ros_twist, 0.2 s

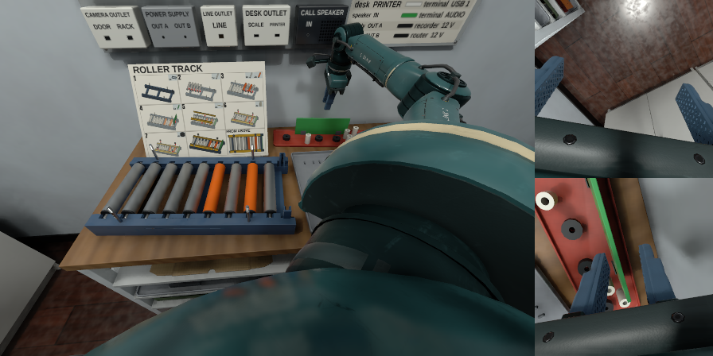R 372 -730 135, 16 -17 -97, 62 -75 24, 30. L 433 341 257, 0 0 -100, 0 100 0, 110. Base. Head -50 45. Camera 82 -62 454, 46 -53 -71, -76 -65 0

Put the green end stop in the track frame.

right_twist: {linear: {x: 0.000, y: 0.001, z: -0.058}, angular: {x: 0.13, y: 0.11, z: 0.05}}
right_gripper: {position: 0.030}
left_twist: {linear: {x: 0.000, y: 0.000, z: 0.000}, angular: {x: 0.00, y: 0.00, z: 0.00}}
left_gripper: {position: 0.110}
cmd_vel: {linear: {x: 0.000, y: 0.000}, angular: {z: 0.00}}
head: {pan: 0.00, tilt: 0.00}
